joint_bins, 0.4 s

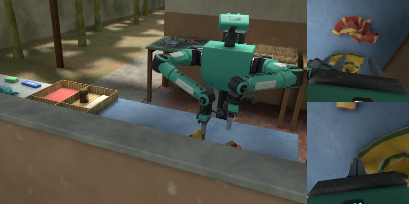R joints 97 14 -110 88 98 -72 164, 596 -2 58, 0 0 -100, 100 -3 0, 3. L joints 100 25 -96 68 102 -88 -38, 730 147 208, 1 -8 -100, 99 16 0, 65. Torso joints 558. Base. Camera 2065 298 903, -84 -35 -41, -40 92 2

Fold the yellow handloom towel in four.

134 135 125 164 121 133 155 7 122 106 128 117 123 127 121 127 126 128 128 128
